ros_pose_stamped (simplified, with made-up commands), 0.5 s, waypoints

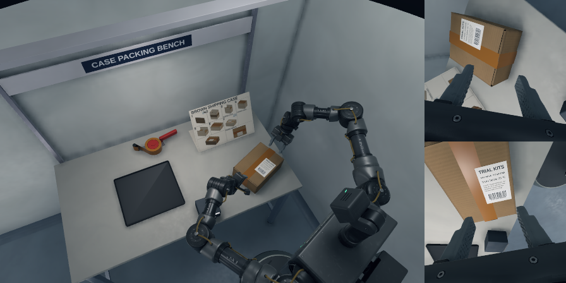R 558 -346 270, -1 34 -94, -100 -5 0, 60. L 544 -57 254, 4 -64 -76, -3 76 -64, 60. Base. Camera 173 530 1649, 40 -39 -83, -68 -73 2
right_pose: {position: {x: 0.5577, y: -0.3463, z: 0.2703}, orientation: {x: -0.714, y: 0.678, z: 0.124, w: 0.120}}
right_gripper: {position: 0.0601}
left_pose: {position: {x: 0.5437, y: -0.0567, z: 0.2541}, orientation: {x: -0.022, y: 0.939, z: -0.343, w: 0.011}}
left_gripper: {position: 0.0602}
base: {forward: 0.0000, left: 0.0000, turn_left: 0.000}

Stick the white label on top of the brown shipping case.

right_pose: {position: {x: 0.5591, y: -0.3462, z: 0.2695}, orientation: {x: -0.714, y: 0.678, z: 0.125, w: 0.119}}
left_pose: {position: {x: 0.5446, y: -0.0564, z: 0.2534}, orientation: {x: -0.022, y: 0.939, z: -0.343, w: 0.010}}
